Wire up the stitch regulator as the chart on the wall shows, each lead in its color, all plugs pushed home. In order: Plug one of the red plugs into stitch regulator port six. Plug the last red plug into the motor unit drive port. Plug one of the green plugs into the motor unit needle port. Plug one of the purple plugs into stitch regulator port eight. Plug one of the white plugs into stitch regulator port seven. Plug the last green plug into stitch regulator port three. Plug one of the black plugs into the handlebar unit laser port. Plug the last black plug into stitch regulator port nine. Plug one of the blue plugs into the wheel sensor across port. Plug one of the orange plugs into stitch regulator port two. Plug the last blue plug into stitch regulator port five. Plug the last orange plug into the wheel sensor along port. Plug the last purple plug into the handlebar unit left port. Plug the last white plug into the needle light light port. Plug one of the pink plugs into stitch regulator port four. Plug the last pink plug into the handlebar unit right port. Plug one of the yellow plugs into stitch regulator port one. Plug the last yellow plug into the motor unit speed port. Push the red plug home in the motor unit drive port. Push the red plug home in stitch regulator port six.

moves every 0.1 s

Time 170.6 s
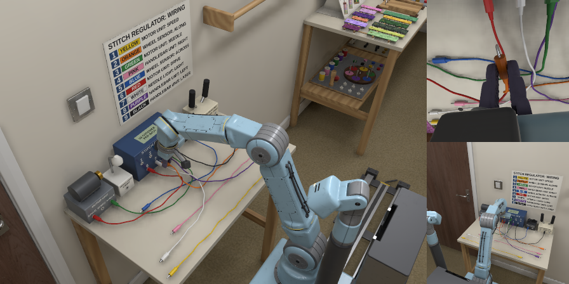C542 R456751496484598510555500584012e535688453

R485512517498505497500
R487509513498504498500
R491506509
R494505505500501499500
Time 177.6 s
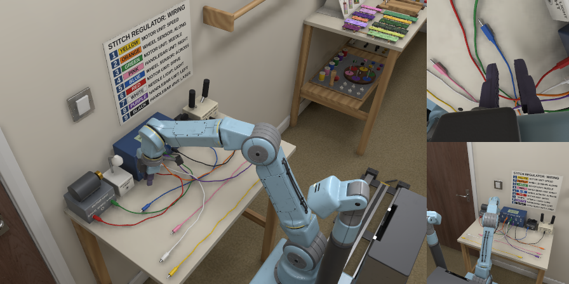C542 R445750472480597489450500586020e532689455

R500516490499483500500
R499517491500485500500
R499517492500487501500
R499515494499489500500
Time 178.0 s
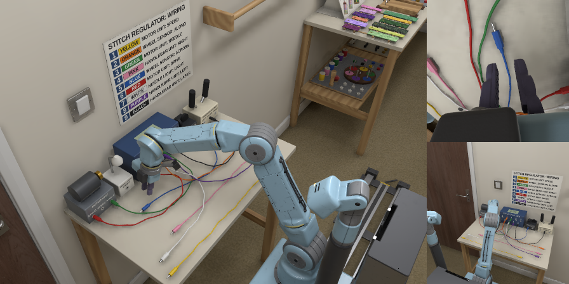C542 R444757468483597484431500572020e531691458

R500512497499491500500
R500509498500494500500
R500505498500496500500
R499503499
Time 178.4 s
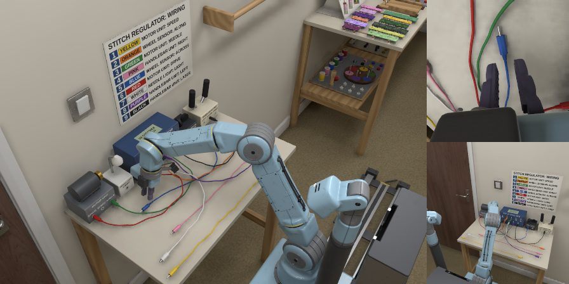C542 R444761467485597481424501565020e529692459

R500501500
hold
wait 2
R500501500
R500503500
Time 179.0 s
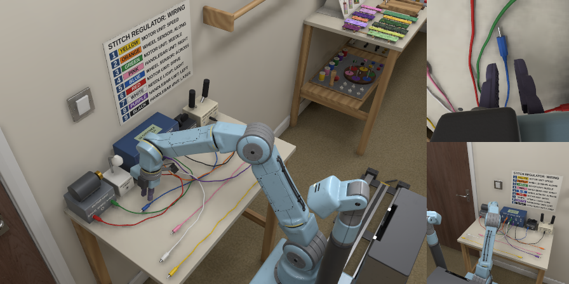C542 R444762467485597481424501565020e529692459

R500505499
R499505499
R499505499
R499505499
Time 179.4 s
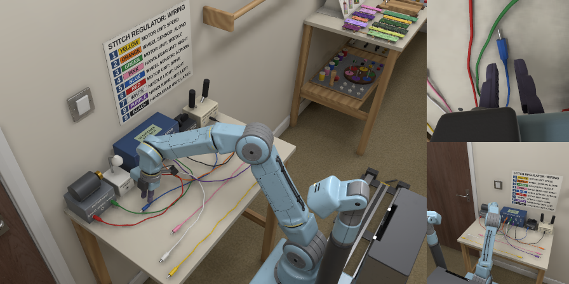C542 R444764467485597481424501565020e528693460

R499505499
R499506499
R499506499
R499505499
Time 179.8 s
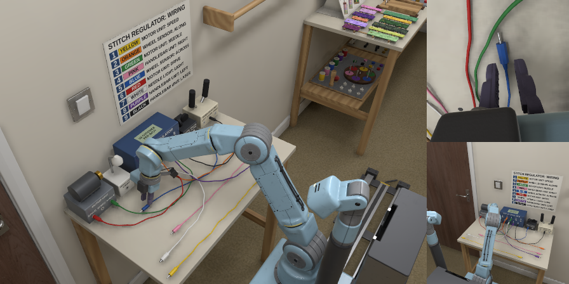C542 R443766466485597481424501565020e528693460

R499505499
R500505499500500501500
R500505499
R500505499
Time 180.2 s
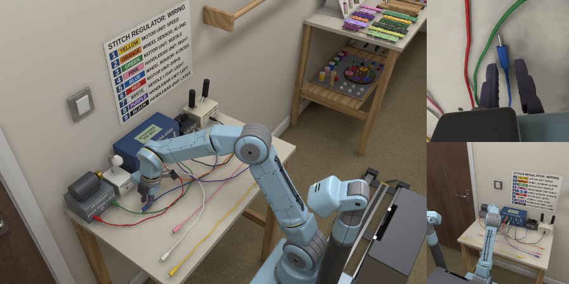C542 R443769466484597481424500565020e527693460

R499506499
R499506499
R499506499
R499505499
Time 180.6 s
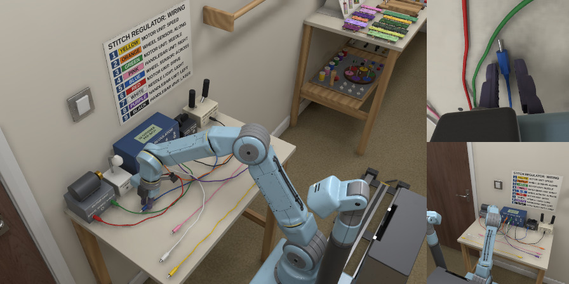C542 R443771465484597481424500565020e526694461

R500504500
R500503500
hold
hold
hold
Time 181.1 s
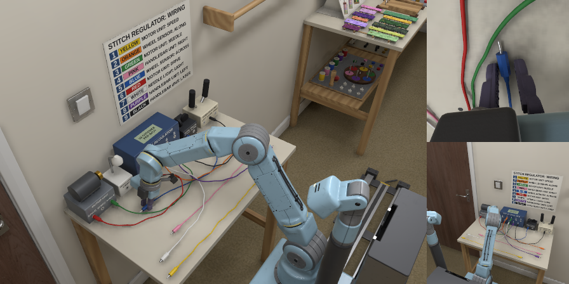C542 R443772465484597481424500565020e526694461

R500500500500500500480
hold
hold
hold
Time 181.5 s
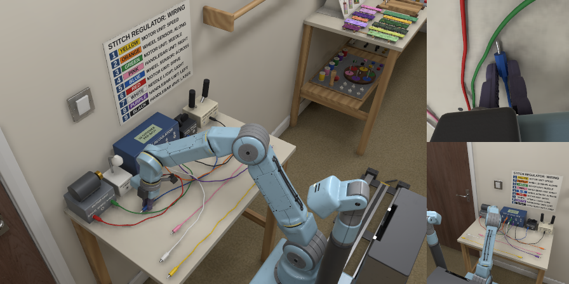C542 R443772465484597481424500565012e526694461

hold
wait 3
R500497500
R501493500
R501488501501501500500
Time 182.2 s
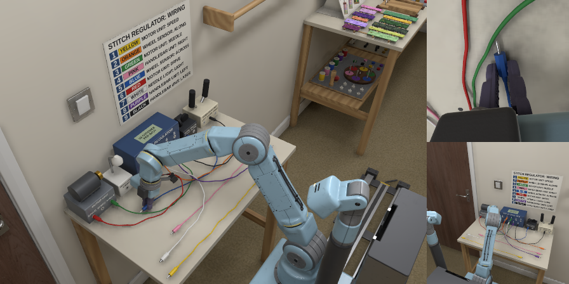C542 R443771465484597481424500565012e526694461

R501483502501502500500
R502477503500504500500
R505471505499506500500
R510469506500510500500
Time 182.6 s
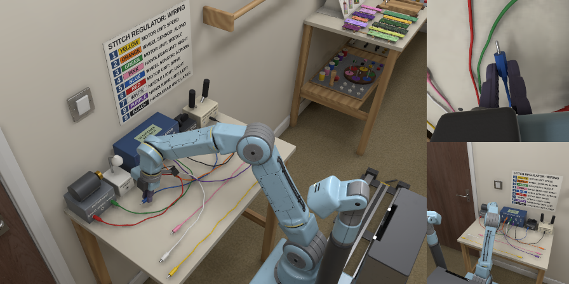C542 R444761467483597482428500569012e530691458

R514470506500514500500
R515474507500516500500
R515479509500517499500
R515483510500517499500
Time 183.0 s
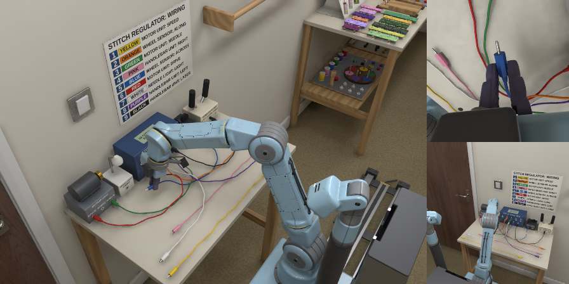C542 R450749470480597487446500584012e538687453

R514486512500517500500
R514491514500517500500
R513495516500517500500
R513497518500517500500
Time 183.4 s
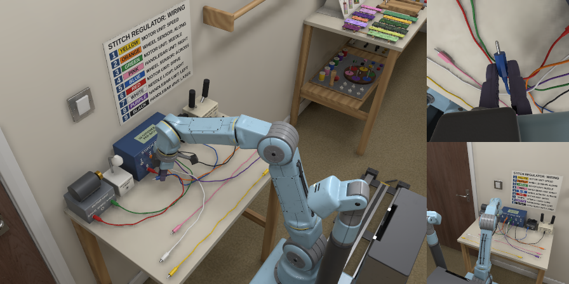C542 R457745475477597493470500595012e544684450

R513498518500517500500
R512498518500517500500
R512498519500517500500
R511499520500516499500
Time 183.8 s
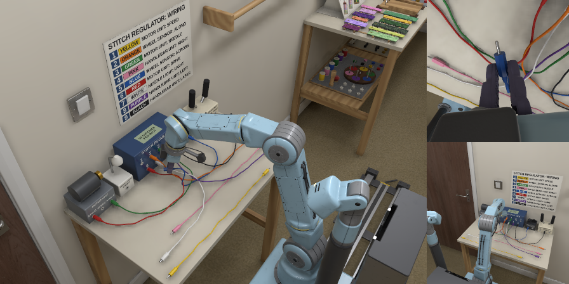C542 R462744484476597499495500600012e547683448

R512499519500516499500
R513500521501517500500
R514499523501518500500
R514499525500517500500
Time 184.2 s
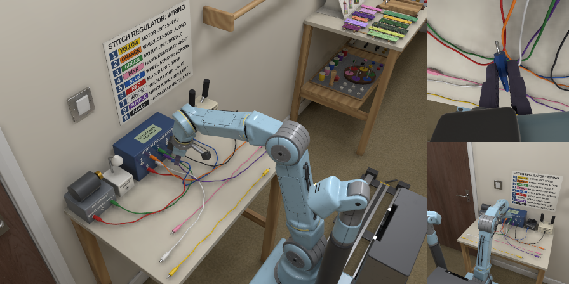C542 R468744493477597506522500598012e549682448

R514499526500516500500
R515501529500516500500
R515504532500516500500
R515509535500515500500
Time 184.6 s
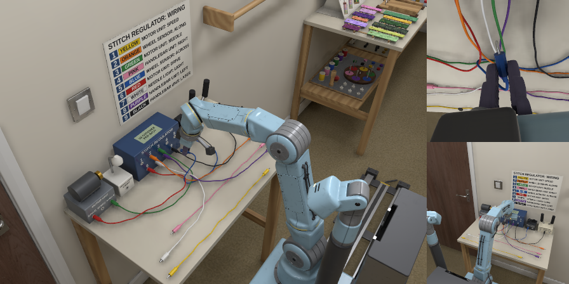C542 R475744505478597511545500589012e550682450

R512512533500513500500
R507515533500511500500
R502516533500509500500
R492514528
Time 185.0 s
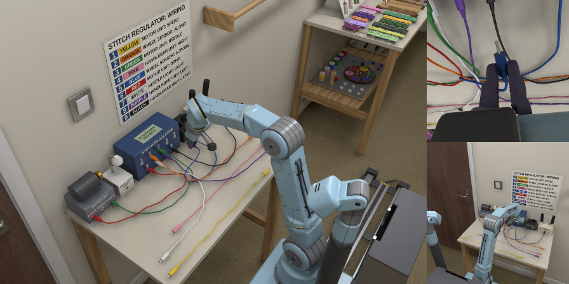C542 R478751520480597514559500580012e546685457

R486510523501501500500
R484508517
R485505513
R489504509
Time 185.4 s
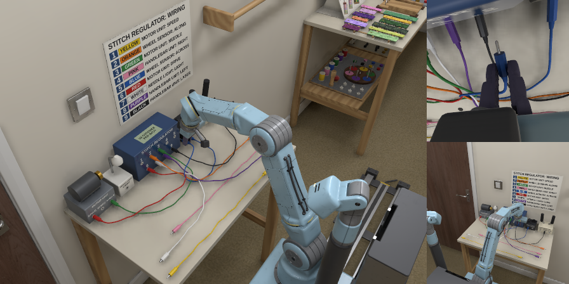C542 R472754528481597515560500580012e539690464

R493503506
R496501503
hold
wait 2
R499500501
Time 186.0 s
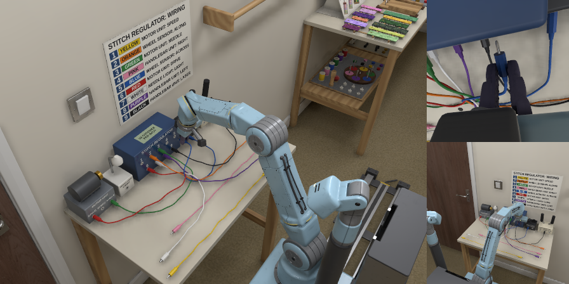C542 R470755530481597515560500580012e538691466

R497501502
R496501503
R496500503
R496500503
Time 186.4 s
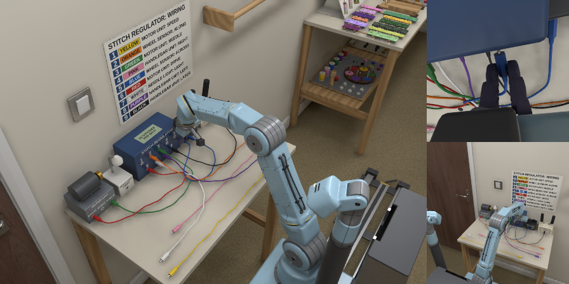C542 R469755531481597515560500580012e536692467

R496500503
R496500503
R496500503
R497500502
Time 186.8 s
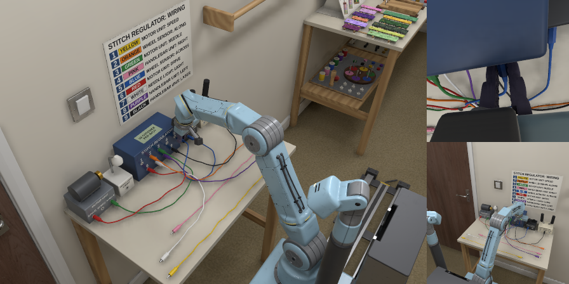C542 R467755532481597515560500580012e535693469

R497500502
R497501502
R496501502
R496501502
